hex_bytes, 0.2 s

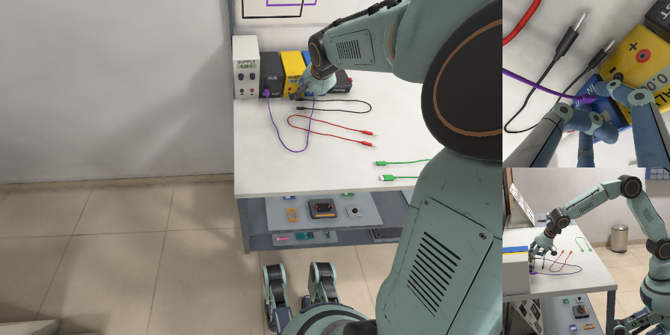R 210 413 574, 17 82 54, -12 -53 84, 31, tips 0 28 102, 21 9 146, -17 9 146. Base. Camera 451, 0 84 55, 100 0 0

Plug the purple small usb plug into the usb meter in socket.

7FC7FB7FD802812818D028008008007A6826801800800800800800800
